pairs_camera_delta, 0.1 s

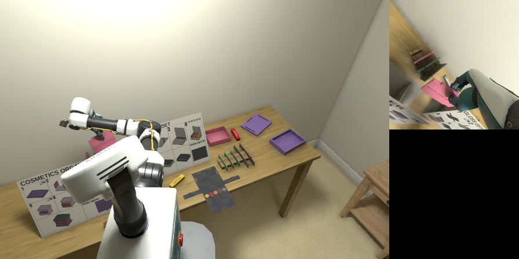R -461 32 1272, 41 77 48, -42 -31 85, 3, tips 15 38 124, 24 56 126, 6 56 125, -11 43 56, -22 42 51. Base. Camera 1981, -2 -72 -69

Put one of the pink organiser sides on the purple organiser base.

position x=+2 y=-1 z=+0 rotation rx=+0.0 ry=-0.1 rz=+0.1 grip=-3 thumb thumb_x=+1 thumb_y=+16 thumb_z=-6 index index_x=-2 index_y=-10 index_z=-4 middle middle_x=+0 middle_y=-8 middle_z=-4 ring ring_x=+0 ring_y=+0 ring_z=+0 little little_x=+0 little_y=+0 little_z=+0 | base forward=-45 left=-9 turn_left=-0.7
